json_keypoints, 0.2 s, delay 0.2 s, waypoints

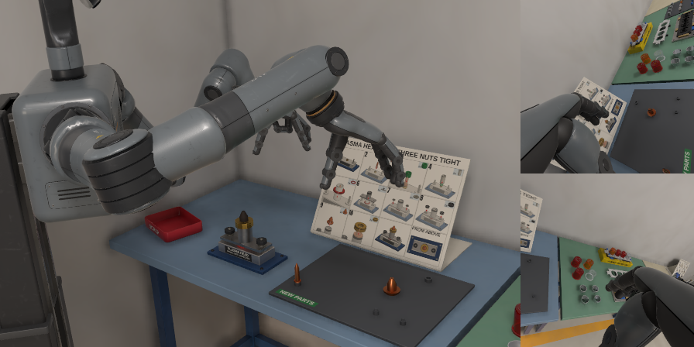R 543 -269 439, 0 0 -100, 100 0 0, 96, tips 17 -13 122, 29 106 123, 6 107 125, -18 107 121. L 484 146 371, 0 0 -100, -100 0 0, 96, tips 17 13 122, 29 -106 123, 6 -107 125, -13 -41 67. Camera 232 -1270 853, 13 93 -35, 98 -16 -7
{"right": {"points": [543.4, -268.9, 559.4, 485.3, -268.9, 439.5, 601.3, -268.9, 439.4], "thumb": [16.8, -12.7, 121.9], "index": [29.1, 106.0, 123.5], "middle": [5.6, 107.0, 124.6], "ring": [-18.0, 106.8, 121.1]}, "left": {"points": [484.7, 145.5, 491.2, 426.4, 145.5, 371.3, 542.4, 145.6, 371.1], "thumb": [16.8, 13.0, 121.8], "index": [29.1, -106.0, 123.5], "middle": [5.6, -106.9, 124.6], "ring": [-13.1, -40.6, 66.9]}}

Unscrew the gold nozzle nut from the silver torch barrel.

{"right": {"points": [543.4, -268.9, 559.4, 485.3, -268.5, 439.5, 601.3, -269.3, 439.4]}, "left": {"points": [481.3, 156.2, 481.2, 423.1, 156.6, 361.3, 539.1, 155.8, 361.1], "thumb": [16.8, 7.5, 123.3], "index": [28.6, -100.5, 124.5], "middle": [5.6, -100.9, 124.6], "ring": [-12.9, -40.6, 66.7]}}
